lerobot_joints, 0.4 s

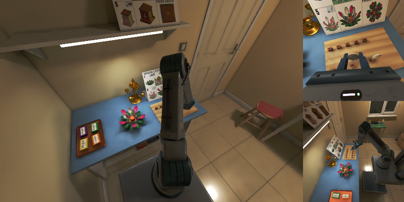R joints 22 46 -29 122 -57 -46 -144, 495 -326 934, 67 -11 -73, -16 -99 0, 34. Torso joints 614. Base. Camera -4 116 1627, 63 -28 -72, -41 -91 0
{"j1.pos": 22.4, "j2.pos": 45.9, "j3.pos": -28.7, "j4.pos": 122.0, "j5.pos": -57.4, "j6.pos": -46.3, "j7.pos": -143.8, "grip.pos": 31, "t1.pos": 614.4, "forward.pos": 0.0, "left.pos": 0.0, "turn_left.pos": 0.0}

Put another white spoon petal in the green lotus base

{"j1.pos": -4.4, "j2.pos": 39.9, "j3.pos": -34.6, "j4.pos": 131.2, "j5.pos": -14.5, "j6.pos": -23.0, "j7.pos": -139.5, "grip.pos": 0, "t1.pos": 614.3, "forward.pos": 0.0, "left.pos": 0.0, "turn_left.pos": 0.0}
